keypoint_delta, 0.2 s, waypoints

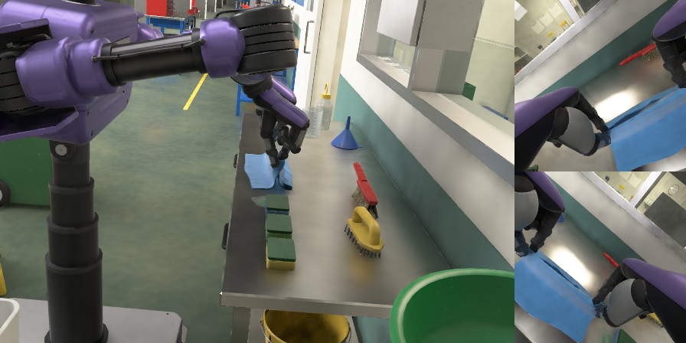R 114 509 1439, -4 100 0, 99 4 14, 0, tips 15 69 216, 35 87 219, 11 79 109, -18 75 98, -39 73 89. L 98 509 1706, -7 100 -1, -99 -7 -15, 0, tips 29 -63 218, 35 -90 220, 11 -79 110, -18 -75 98, -39 -73 89. Camera 1462, 3 36 93, 100 -9 0

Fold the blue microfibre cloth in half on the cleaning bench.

R470476499487498496486501497t514522493i500476490m500500500r500500500l501499501 L475477498479496502478499501t500471490i500527489m500500500r500500500l501499500
